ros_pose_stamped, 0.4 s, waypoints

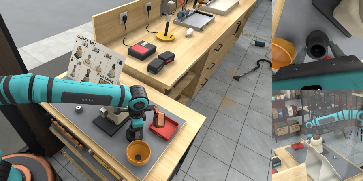R 517 -580 71, 0 0 -100, 78 62 0, 76. Camera 60 -781 807, 66 30 -69, 45 -89 4
pose: {position: {x: 0.5171, y: -0.5797, z: 0.0711}, orientation: {x: 0.435, y: 0.900, z: 0.000, w: 0.001}}
gripper: {position: 0.0761}

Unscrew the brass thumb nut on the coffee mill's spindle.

pose: {position: {x: 0.5166, y: -0.5800, z: 0.0933}, orientation: {x: 0.473, y: 0.881, z: 0.001, w: 0.000}}
